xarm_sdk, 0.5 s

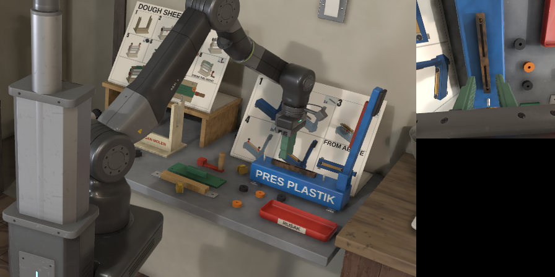R 555 -354 112, 0 0 -100, -97 23 0, 31. Base. Camera -1113 -568 866, 88 24 -40, 30 -95 10
arm.set_servo_cartesian([555.0, -353.8, 111.6, 179.9, 0.1, -103.5])
arm.set_gripper_position(240)
base.move(0.0, 0.0, 0.0)

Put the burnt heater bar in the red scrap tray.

arm.set_servo_cartesian([554.6, -354.9, 78.5, 179.9, 0.1, -103.5])
